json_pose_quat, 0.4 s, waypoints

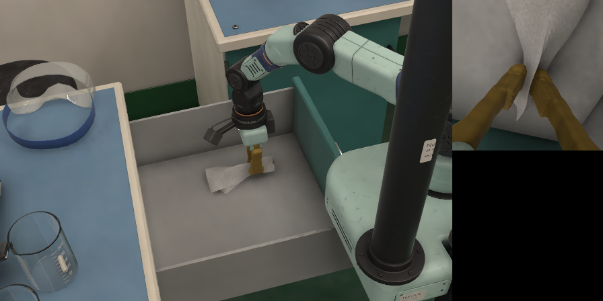R 346 221 24, -7 -2 -100, 100 -3 -7, 5. Camera -449 408 889, 70 -11 -71, -23 -97 -7
{"arm": {"position": [0.346, 0.221, 0.024], "rotation": [0.017, -0.718, -0.695, 0.034], "gripper": 0.005}}

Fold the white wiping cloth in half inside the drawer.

{"arm": {"position": [0.342, 0.224, 0.034], "rotation": [-0.034, -0.719, -0.693, 0.034], "gripper": 0.007}}
